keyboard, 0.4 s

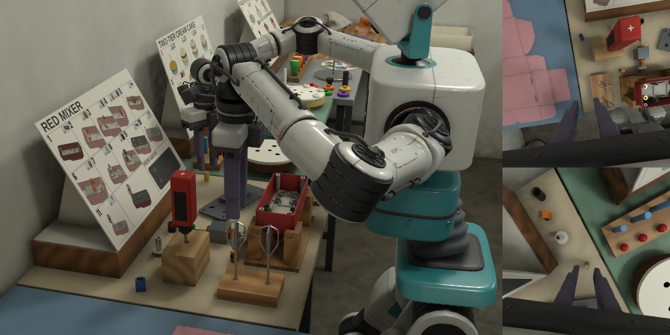R -112 675 1513, 1 100 0, 77 -1 64, 32. L -21 504 948, 0 100 1, 24 -1 97, 33. Base. Camera 1549, 1 41 91, 100 -1 0

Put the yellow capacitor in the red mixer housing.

R> f3 s1 L> r1 s3 x3
